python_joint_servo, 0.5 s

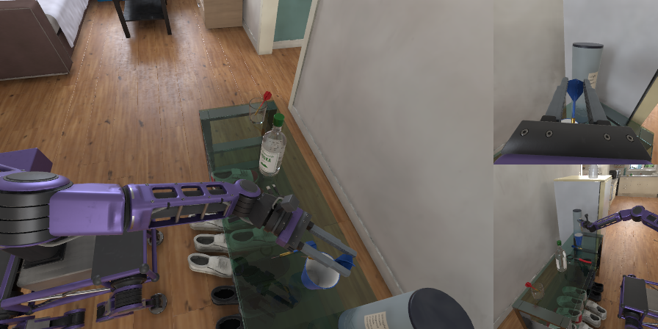R joints 40 74 48 64 24 -56 122, 797 -364 272, 69 -72 -9, -72 -69 -5, 30. Torso joints 56. Camera 554 -433 753, 19 57 -80, 97 -25 4
arm.servo_j([0.701, 1.290, 0.839, 1.110, 0.418, -0.978, 2.134])
arm.gripper.move(0.030)
torso.move(0.056)

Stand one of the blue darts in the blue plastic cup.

arm.servo_j([0.619, 1.442, 0.749, 0.907, 0.116, -1.059, 2.349])
arm.gripper.move(0.018)
